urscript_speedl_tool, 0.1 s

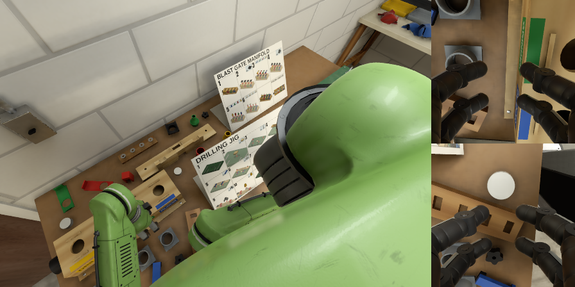R -11 684 40, -1 100 1, 61 1 -79, 25, tips 19 -20 147, 18 20 147, -18 20 147, -18 -20 147. L -234 692 92, 0 100 -1, -62 1 79, 30, tips 18 23 147, 18 -23 147, -18 -23 147, -18 23 146. Base. Camera 813, 0 86 50, 100 0 0

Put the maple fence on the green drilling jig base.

speedl(in_tool([0.000, 0.013, -0.005, 0.00, 0.00, 0.00]), a=5) # right
rq_move(205) # right
set_thumb([0.000, 0.000, 0.000]) # right
set_index([0.000, 0.000, 0.000]) # right
set_middle([0.000, 0.000, 0.000]) # right
set_ring([0.000, 0.000, 0.000]) # right
speedl(in_tool([-0.199, 0.157, 0.025, 0.00, 0.00, 0.00]), a=5) # left
rq_move(194) # left
set_thumb([0.000, 0.000, 0.000]) # left
set_index([0.000, 0.000, 0.000]) # left
set_middle([0.000, 0.000, 0.000]) # left
set_ring([0.000, 0.000, 0.000]) # left
set_base([0.000, 0.000, 0.00])
